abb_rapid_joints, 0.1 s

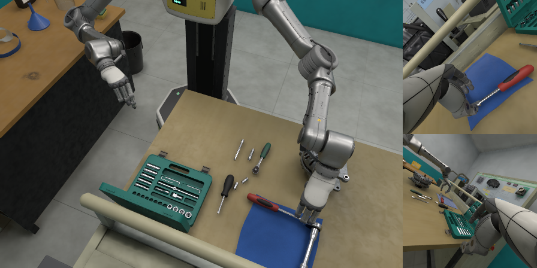R joints 30 45 -46 124 38 -34 19, 585 -37 152, 29 47 -84, 49 68 55, 33, tips 13 17 134, 16 85 135, 7 47 80, -11 43 71. L joints 37 61 -24 63 68 -55 -11, 715 642 89, 1 7 -100, -99 11 -1, 36, tips 14 -24 135, 25 -76 136, 6 -77 135, -12 -77 131. Torso joints 680. Camera 1195 484 993, -55 -22 -80, -38 92 1
T_ROB_R: MoveAbsJ [29.8,44.9,-45.5,124.3,37.6,-34.2,19.3], vmax, fine, tool0;
T_ROB_R: g_MoveTo 32.9;
T_ROB_R: Set_thumb [13.1,16.8,133.7];
T_ROB_R: Set_index [16.0,84.7,135.0];
T_ROB_R: Set_middle [6.9,47.2,80.0];
T_ROB_R: Set_ring [-10.6,43.4,71.2];
T_ROB_L: MoveAbsJ [36.7,61.2,-23.5,63.1,68.5,-54.8,-10.9], vmax, fine, tool0;
T_ROB_L: g_MoveTo 36.2;
T_ROB_L: Set_thumb [14.2,-24.4,134.5];
T_ROB_L: Set_index [25.0,-76.5,135.5];
T_ROB_L: Set_middle [6.4,-77.0,135.2];
T_ROB_L: Set_ring [-11.5,-77.1,131.5];
Set_torso [680.2];

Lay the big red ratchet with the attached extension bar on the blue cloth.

T_ROB_R: MoveAbsJ [29.8,44.9,-45.5,124.3,37.5,-34.3,19.3], vmax, fine, tool0;
T_ROB_R: g_MoveTo 32.8;
T_ROB_R: Set_thumb [12.9,16.5,134.1];
T_ROB_R: Set_middle [6.9,46.7,79.3];
T_ROB_R: Set_ring [-10.5,43.5,70.8];
T_ROB_L: MoveAbsJ [32.0,67.6,-21.9,76.1,69.1,-57.7,-2.5], vmax, fine, tool0;
T_ROB_L: g_MoveTo 36.0;
T_ROB_L: Set_thumb [14.3,-24.3,134.6];
T_ROB_L: Set_index [24.9,-76.3,136.0];
T_ROB_L: Set_middle [6.3,-77.6,134.5];
T_ROB_L: Set_ring [-11.8,-77.0,130.7];
